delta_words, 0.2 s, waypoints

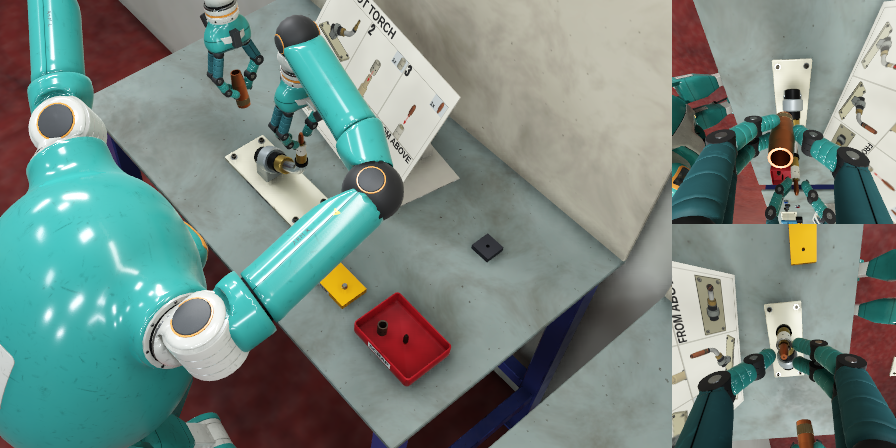R -42 1216 1078, 0 100 0, -80 0 -60, 18, tips 0 -18 145, 12 17 147, -12 17 146. L -158 1206 1189, 15 97 -21, 82 0 57, 13, tips 0 16 145, 12 -12 146, -12 -16 146. Base. Camera 2233, 2 81 58, 100 -2 0

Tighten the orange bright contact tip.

R left 1 near 1 ccw 20t500500500i500499500m500500500 L close 13t500471484i500521490m500531483
